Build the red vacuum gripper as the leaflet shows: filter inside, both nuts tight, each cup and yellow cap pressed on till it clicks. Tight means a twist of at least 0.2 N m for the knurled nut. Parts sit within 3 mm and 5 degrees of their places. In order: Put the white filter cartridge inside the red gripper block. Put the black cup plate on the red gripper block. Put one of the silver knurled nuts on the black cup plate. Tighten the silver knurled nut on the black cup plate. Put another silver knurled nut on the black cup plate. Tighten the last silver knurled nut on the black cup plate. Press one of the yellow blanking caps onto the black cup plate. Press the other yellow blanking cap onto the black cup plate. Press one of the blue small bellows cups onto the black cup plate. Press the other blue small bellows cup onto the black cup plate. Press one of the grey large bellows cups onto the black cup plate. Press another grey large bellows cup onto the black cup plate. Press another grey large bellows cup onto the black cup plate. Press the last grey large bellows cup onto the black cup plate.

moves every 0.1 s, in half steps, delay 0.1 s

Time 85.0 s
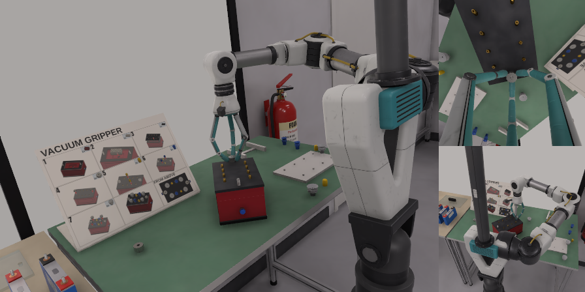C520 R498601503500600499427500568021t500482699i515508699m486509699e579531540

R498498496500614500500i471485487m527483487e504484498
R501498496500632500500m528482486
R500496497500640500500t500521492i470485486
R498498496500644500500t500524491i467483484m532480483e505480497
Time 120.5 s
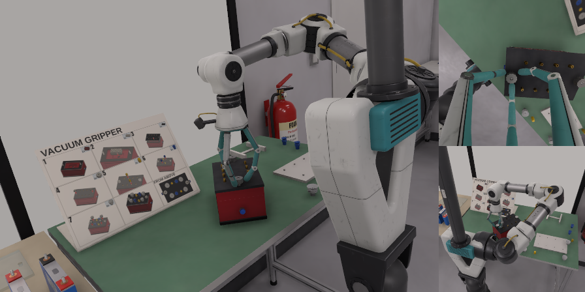C520 R500601460499600500518500598033t500477699i521512699m480512699e570517514

R500498497500358500500e501532511
R500498497502358501500
R501498496502356501500
R501498496502356501500e499528507
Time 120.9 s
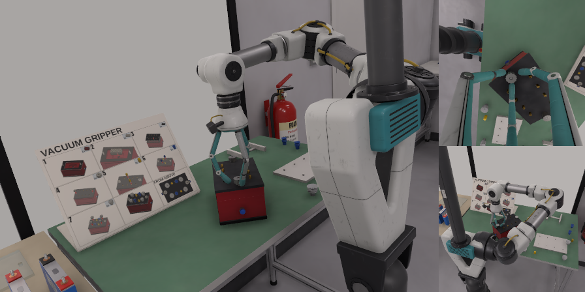C520 R500601460499600500441500581033t500477699i521512699m480512699e569522515

R500498497501356498500
R498498499502358501500
R500498497500366500500
R500498497500402500500
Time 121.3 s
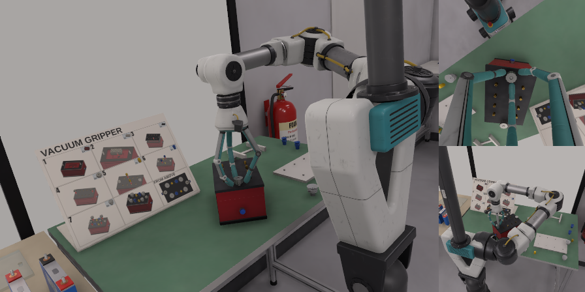C520 R500601460499600499401499513033t500477699i521512699m480512699e569527517

hold
hold
hold
hold
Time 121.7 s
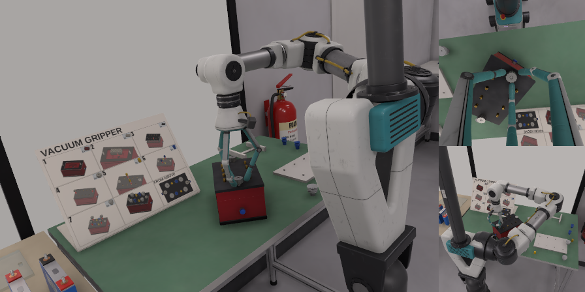C520 R500601460500600499401500489033t500477699i521512699m480512699e568529517

hold
Rt500504500i496498500m503498500
hold
Rt500504500i496498500
Rt500499500i496498500m503498500
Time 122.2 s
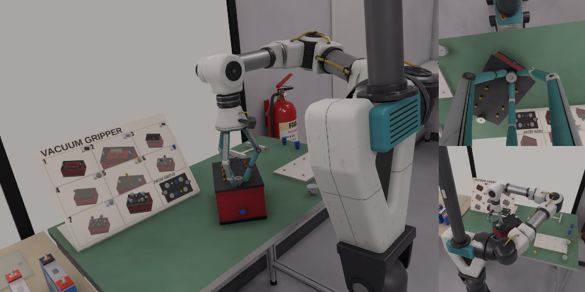C520 R500601460500600499401500489026t500481699i517510699m483510699e568529517

R500498497500506500500i496498500e506494502
R500498497500514500500i496498500m503498500
R500498497500532500500i501500500m503498500
R500500497500554500500i499499499m500499500
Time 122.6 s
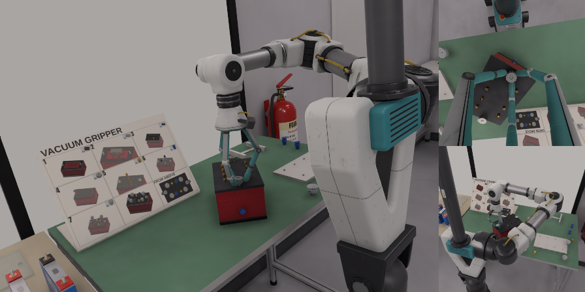C520 R500601459500600499400500497024t500479699i515508700m485509699e568527517

R500500497500586500500t500508498i489494496m509494497
R501498496500612500500t500514496i481489493m517490493e508480496
R503498497501630498500t500512496i484491494m514491494
R501498496500638500500t500512496i483491493m516488493
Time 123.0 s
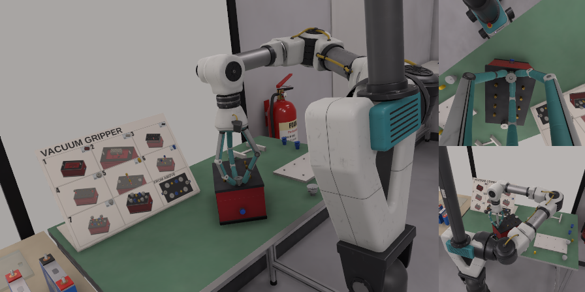C520 R500601460500600500414500551020t500482698i513507699m487510699e569525516

R501498496500642500500e509472495
R501498496500642500500t500513496i481490493m517486492
R501496496500644500500t500515495i479488491m519484491e511468493
R501498496500644500500t500517495i477487490m522483490
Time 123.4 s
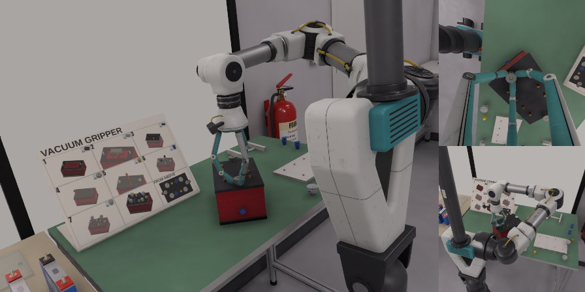C520 R501601460500600500467500594020t500482698i513508699m487510699e569521515

R499496494500644500500t500517494i476486489m523482489e509468492
R499496494500642500500
R499496494499642502500m522481489e509468489
R499496494499642502500
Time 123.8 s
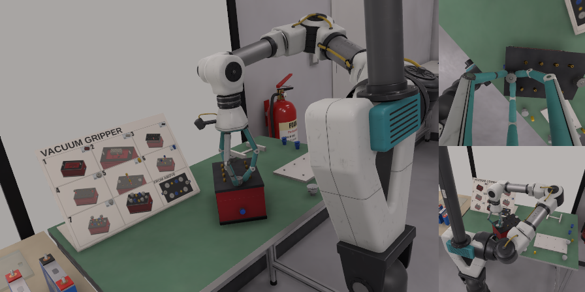C520 R501601460500600500555500583019t500482698i513508699m488510699e570514513

R497498495499642502500e510464488
R497496495500644500500
R497496495500644500500
R497496495500644500500
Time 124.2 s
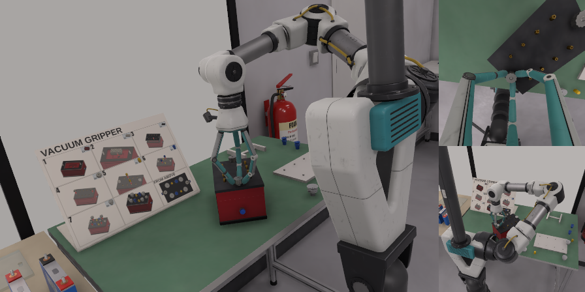C520 R501601460500600500599500517019t500483698i513508699m488510699e570508510

R495496496499642502500e508466483
R495498496499642502500i475486489m522480488
R495496496500642500500e508456478
R495496496500644500500
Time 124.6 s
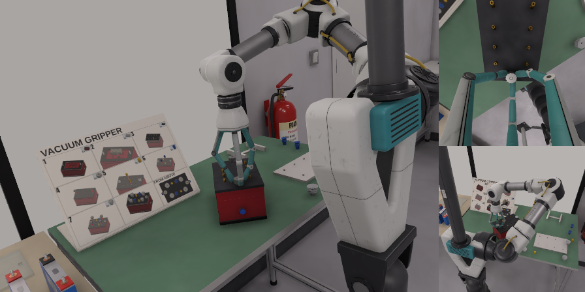C520 R501601459500600500580500440019t500482698i513508699m488510699e571502507

R494496498500644500500
R496496499500644500500i475487489m521479489e507454469
R496496499500642500500
R496496499502642501500
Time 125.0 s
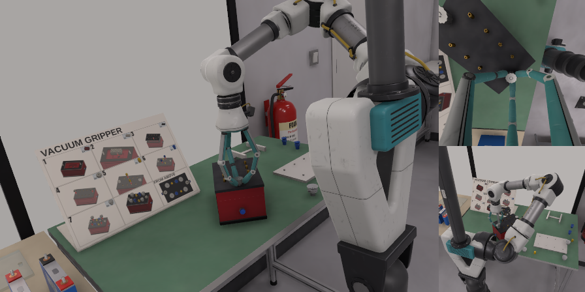C520 R501601459500600499521499402019t500482698i512508699m487509699e571496503

R496496499502644501500
R497498500502636501500
R497498500500598500500
R497496500500554500500
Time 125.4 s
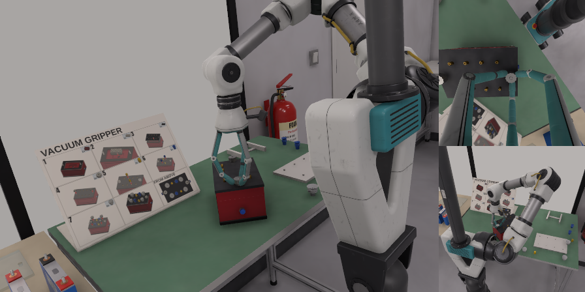C520 R501601459500600500445500416019t500482698i512508699m487509699e570488497

R499496502
hold
hold
hold
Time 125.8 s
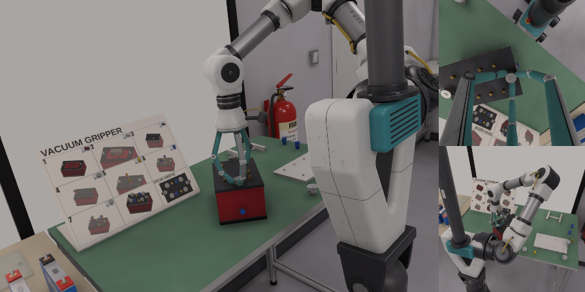C520 R501601459500600499433500426019t500482698i512508699m487509699e571486495

Rt500509497i488493495m511490495
R500496500502494501500t500499500i500500501m500500501
R500496500502472501500i501500500m499500500
R498498499502442501500t500498500i501501500m499500500e502520520
R498498499500406500500t500498500i501500499m498500499
R498500499500380500500t500498500i501500499
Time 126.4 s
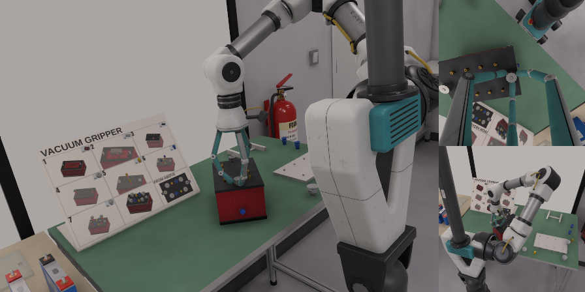C520 R501601459499600500448500414025t500480698i515510699m485510699e571489497

R500498497500366500500t500499500e501550540
R500498497502360501500t500502500m499501500
R500498497502358501500
R500498497502358501500
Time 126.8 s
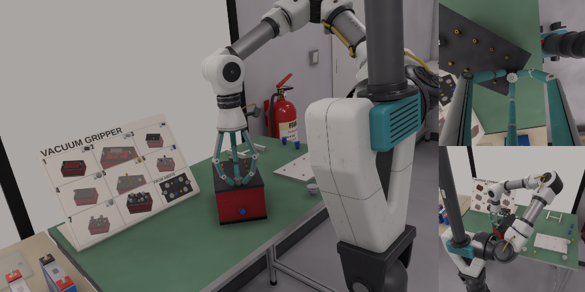C520 R501601459500600499521499402027t500480698i516511699m484510699e571497504

R500498497503358500500e500544528
R500498497503356500500i499499500
R500498497502356501500
R500498497500356500500e501544524
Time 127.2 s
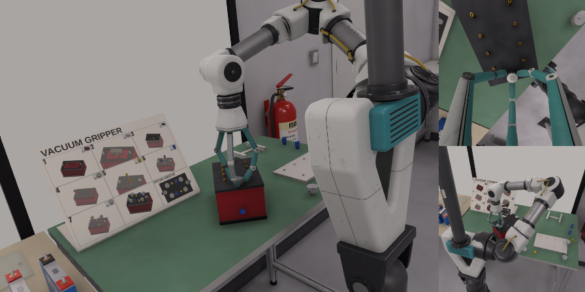C520 R501601459500600500586500449026t500480698i516511699m483511699e571504508

R498500499500358500500
R500498497500358500500i499498500
R498498496502358501500i499499500e501540518
R500498497502356501500
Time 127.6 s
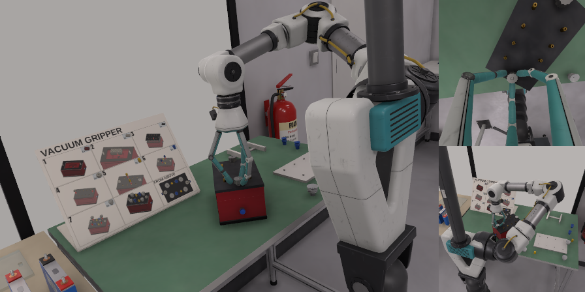C520 R501601460500600499596500527026t500480698i516510699m483511699e571511512

R500498497502356501500e502532514
R501498496500356500500
R500498497500356500500
R500500497500358500500i500500499e498534512
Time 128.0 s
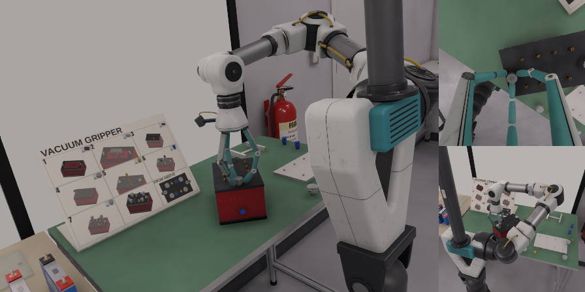C520 R501601460500600499545501589026t500480698i515510699m483511699e570517514

R500498497502358501500
R500498497502356501500
R501498496502356501500t500499500i504502501m498501500
R500498497500356500500e501528508
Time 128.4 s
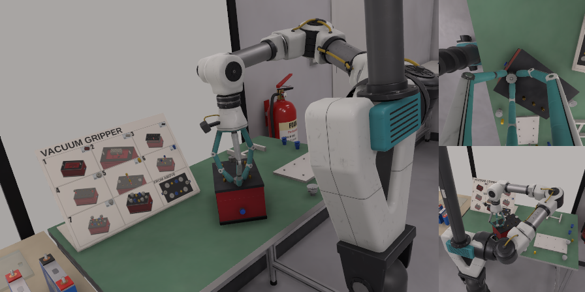C520 R500601460500600500476500597026t500480698i515510698m483511699e570520515

R500498497501358498500t500498501
R500498497503358500500t500498501i502500500m498500500
R500498497502356501500t500498501
R500498497500364500500i501500500e502528507
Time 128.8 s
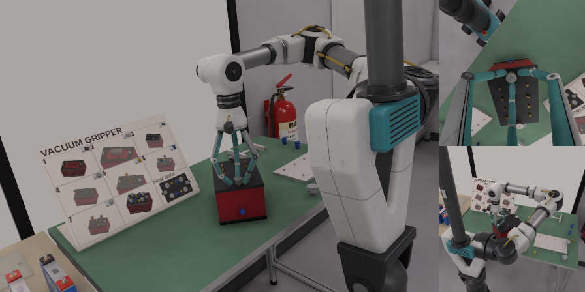C520 R500601460500600500408500540032t500478699i519511699m480512699e568526516

R500498497500402500500t500499500
hold
hold
R500498497500494500500
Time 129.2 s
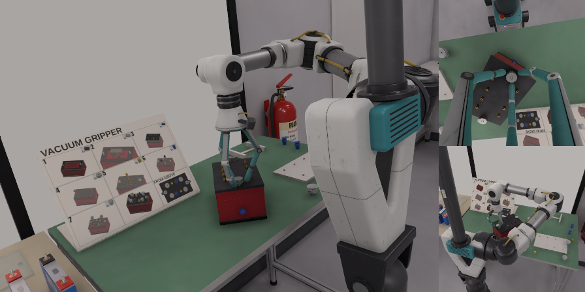C520 R500601460500600500401500489033t500477699i520511699m480512699e568528517

hold
hold
hold
Rt500504500i497498500m503498500
hold
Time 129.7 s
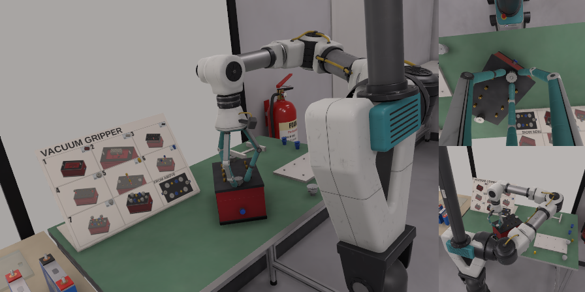C520 R500601460500600499401500487033t500477699i520511699m480512699e568528517

Rt500504500i497498500m503498500
Rt500504500i497498500m503498500
R500498497500506500500t500499500i497498500m503498500
R500498497500514500500t500499500i497498501m503498501
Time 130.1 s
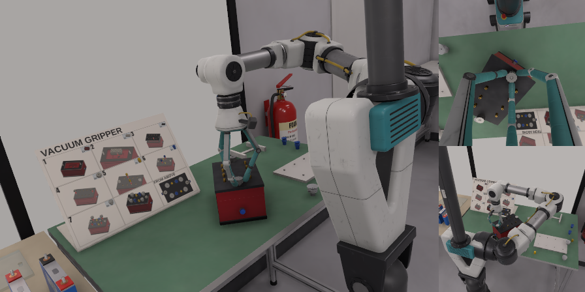C520 R501601460500600499401500487025t500481700i516509699m484509699e568528517

R500498497500532500500i501501500m503498501
R500500497500554500500i499500500m501500500
R501500496501586498500t500508498i489494496m509495496e506486499
R501498496501612498500t500515495i481490493m517490492
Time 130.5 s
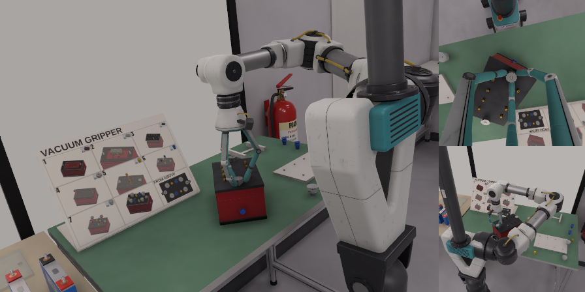C520 R500601460500600499400500508024t500480700i516509700m486509700e569527517

R501498496501632498500t500513496i484491494m514490494e510474498
R501498496500640500500t500514496i482490493m516488493
R501498496500642500500t500513496i482489493
R498496496500642500500m517488492e509472495
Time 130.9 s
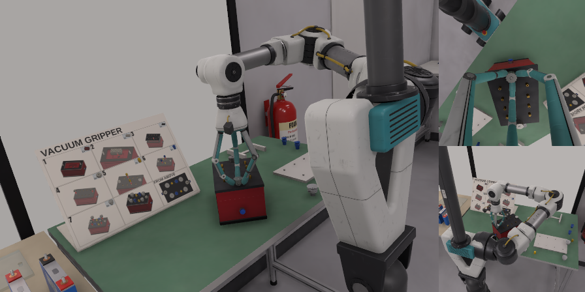C520 R501601460500600500432500573020t500482699i514509699m487509699e569523516

R498498496500644500500t500515495i479487491m520486491
R498496496500644500500t500518494i477485490m522485490
R499498494500644500500t500519493i476484489m524484489e509468492
R498498496500644500500
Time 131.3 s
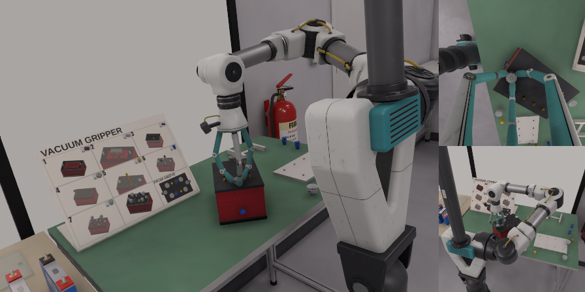C520 R501601460500600500506500600020t500483699i513509699m487509699e569518514

R498496496500644500500
R498498496500644500500e510468490
R498498496500642500500
R498496496500642500500i475485489
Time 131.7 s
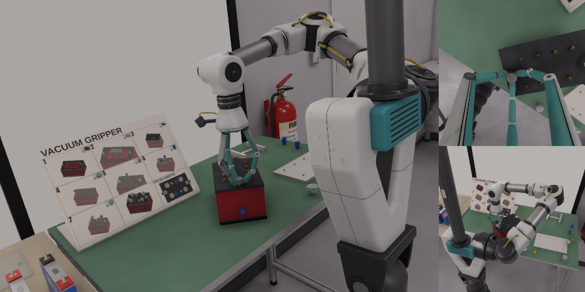C520 R501602460500600500577500563019t500483698i514508699m487509699e570512512

R498496496500644500500e508466486
R497496497500644500500i474486488m523483489
R497496497502644501500
R497498497502644501500e508460481
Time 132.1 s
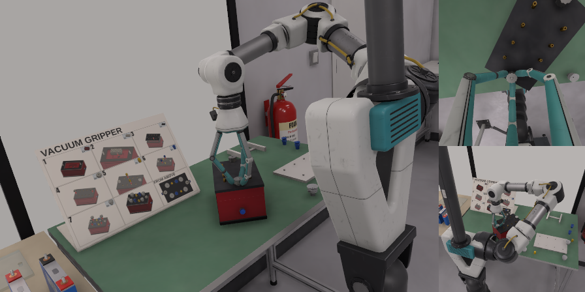C520 R501601460500600499599500487019t500483698i514508699m487509699e570506509

R497498497500644500500
R497496497500644500500e507456475
R497496497500644500500
R497496497500644500500
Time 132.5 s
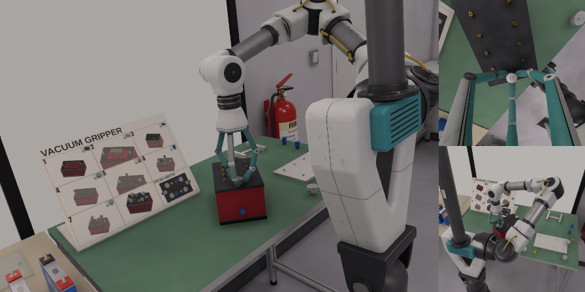C520 R501602459500600500566500425019t500483698i514508699m487509699e571501506

R497496497500644500500e507452469
R497498497500642500500
R498496499500642500500
R498496499500636500500
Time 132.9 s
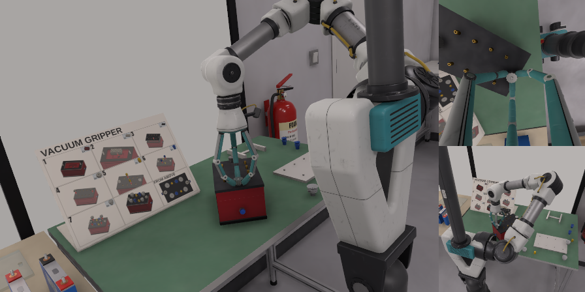C520 R501602459500600499480499402019t500483698i513509699m488509699e571491499

R498496499500598500500
R498496499502554501500
hold
hold
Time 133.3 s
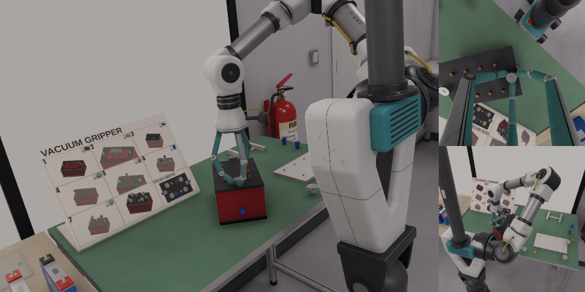C520 R500602459500600500434499425019t500483698i513509699m488508699e570487496

R500496497500502500500
hold
hold
Rt500509497i487491495m511491495
R500498497500494500500t500499500i500500501m501500500
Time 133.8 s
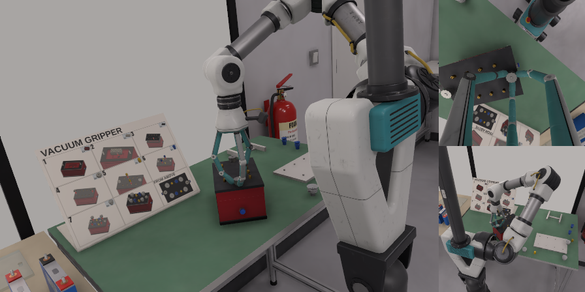C520 R500602459499600500433499426019t500483698i513509699m488508699e571487496

R501498498500472500500i501501500m499500500
R501498498501442498500t500499500i501501500m499501500
R501498498503408500500t500499500i501501499m499501500
R500498497502382501500t500497500i502500500m498501500e502544535
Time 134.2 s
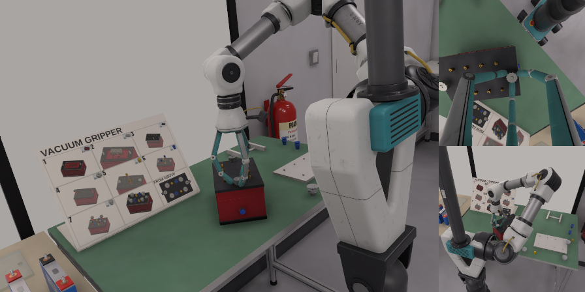C520 R501601460500600500455500411025t500480698i516511700m485510699e571490498

R500498497500366500500t500499500i502501500m498501500
R500498497500360500500
R500498497500358500500i502501500m498501500e501550534
R500498497502356501500t500499501i502500500m497501500
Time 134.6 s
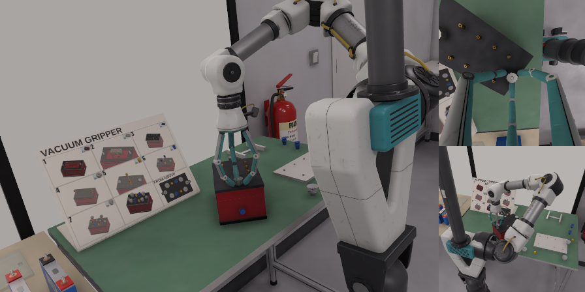C520 R500601460500600499521499402028t500479698i517512700m483510699e571496503

R500498497502356501500t500498501i502500500m497501500
R500498497502356501500e500546526
R500498497502356501500i501500500
R500498497502356501500
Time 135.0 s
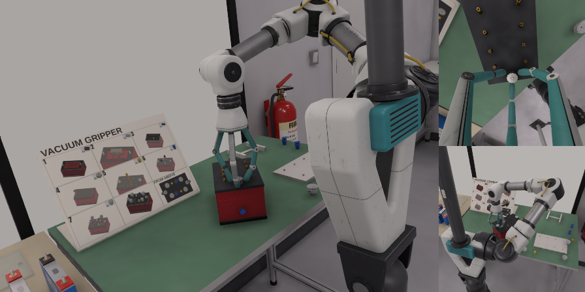C520 R500601460500600499591500458033t500477699i520512700m480512699e571505509

R501498496502358501500e499542520
R500500497503358500500t500499500
R500498497501356498500e499536517
R500498497500356500500
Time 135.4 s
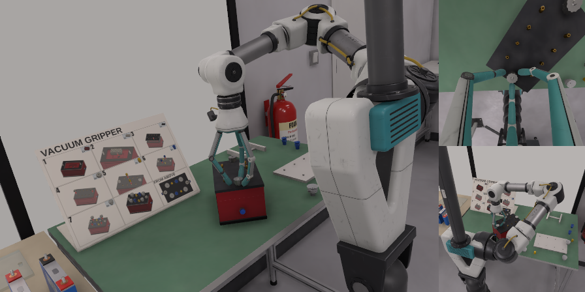C520 R501601460500600500593500538034t500477699i520512700m480512699e570512512

R500498497500356500500e503534515
R500500497500356500500
R500498497502356501500
R500498497502356501500e501532511
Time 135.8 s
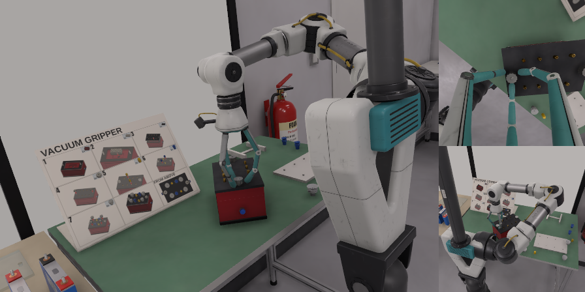C520 R500601460500600500535500594034t500476699i520512700m480512699e570517514

R500498497500358500500
R500498497500358500500
R500498497500356500500e500534510
R500498497502356501500
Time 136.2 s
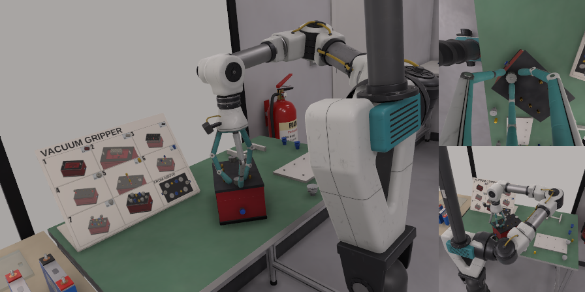C520 R500601460500600499456501590034t500476699i520512700m480512699e569522515

R500498497502356501500
R501498496502356501500e501524506
R500498497501356498500
R500498497501364498500
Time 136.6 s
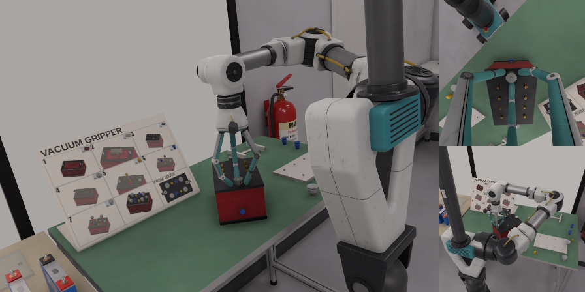C520 R501601460500600500404500529034t500476699i520512700m480512699e569526517

R500498497500402500500
R500500497500446500500
hold
hold
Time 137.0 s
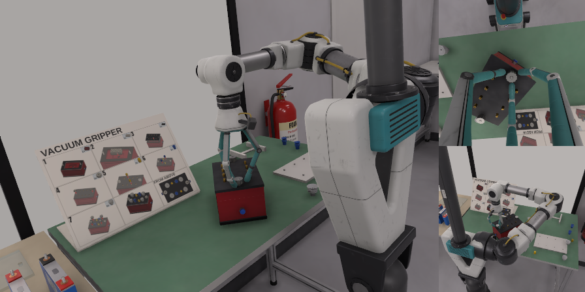C520 R500601460500600499401500486034t500476699i520512700m480512699e568529517

hold
hold
Rt500505500i495497500m504497500
hold
Rt500505500i495497500m504497500
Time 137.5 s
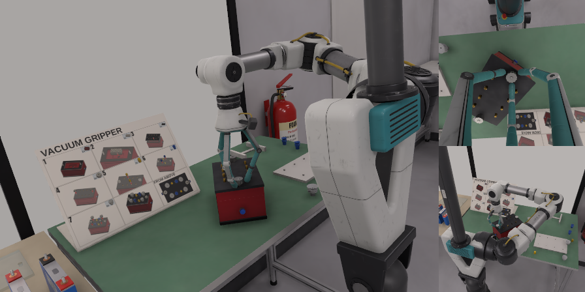C520 R500602460500600499401500486031t500478699i519511700m481511699e568529517

R501498496502502501500t500501500i495497500m504498500
R500498497502506501500i499499500m504498500
R500498497500514500500t500504499i495497498m504498499
R500498497500532500500t500512496i486492494m513492495
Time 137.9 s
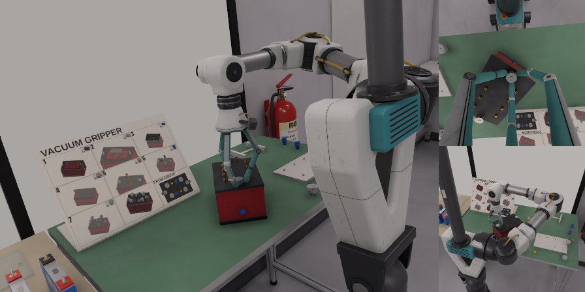C520 R500601460499600500401499488023t500480700i515509700m485508700e568529517

R500498497500552500500t500516495i480489492m518489492
R498498496500582500500e507482498
R498498496500608500500
R498496496500624500500
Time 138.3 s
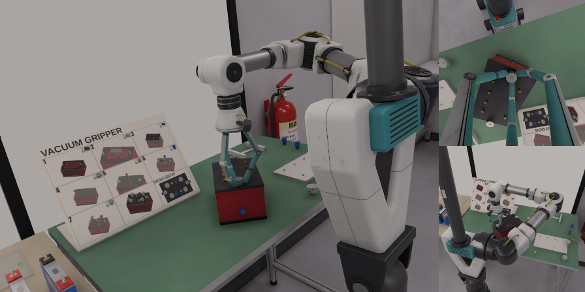C520 R500602460500600500402500521020t500482699i514507699m486508699e568527516

R500498497500630500500e508478496
R498498496500632500500
R499496494500634500500t500516494i479489491m520488491e509472495
R499496494500634500500t500514496i482490493m517489493
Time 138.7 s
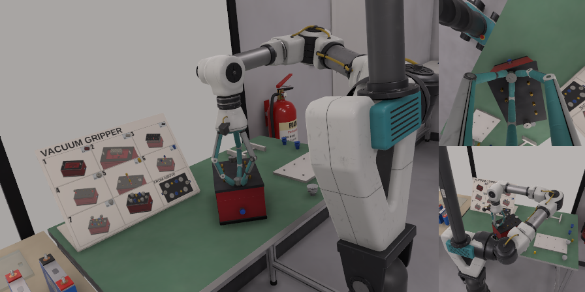C520 R501602460500600500442500581020t500483699i513508699m486508699e569523515

R498498496500634500500t500516495i480489491m520488491
R498496496500634500500t500517494i477486490m523486490e509474495
R498496496499634502500t500519493i475485488m526484488
R498496496499634502500e512470492
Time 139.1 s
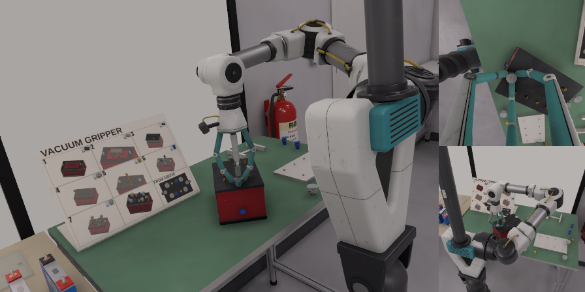C520 R501602460500600500514500599019t500483698i513508699m486508699e569518514

R498496496500634500500
R498496496500634500500
R498496496500634500500e509468489
R498496496500634500500
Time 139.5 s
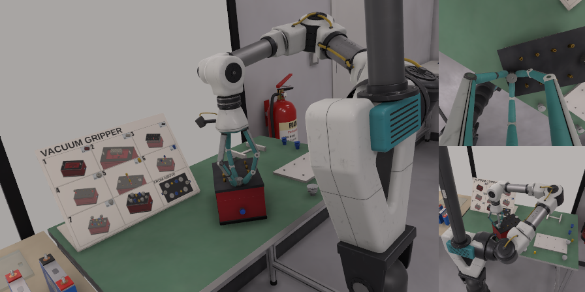C520 R501602460500600500573500569019t500484698i513509699m486508699e570514513

R498496496500634500500
R498496496500634500500e508466486
R497496497500634500500
R498496496500634500500
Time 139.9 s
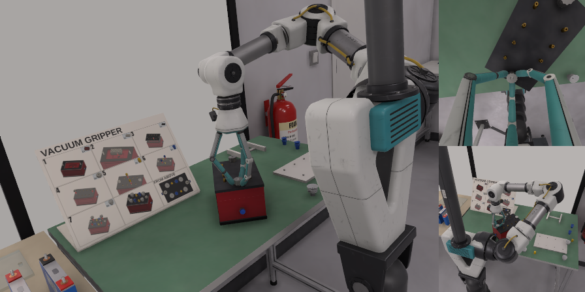C520 R501602460500600500600500499019t500484698i514508699m487509699e570509510

R497496497500634500500t500515495i477487490m521485490e509462482
R497496497500634500500t500517495i475486489m523483489
R497496497502628501500t500518494i473485488m524483488
R497496497502592501500
